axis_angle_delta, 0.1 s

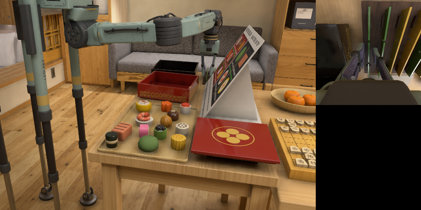R 716 257 791, 0 0 -100, 100 1 0, 21. Base. Camera 751 -1067 1133, -18 91 -37, 98 21 2

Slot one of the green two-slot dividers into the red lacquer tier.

position: 0.0 0.0 0.0; gripper: 0.0
base: 0.0 0.0 0.0
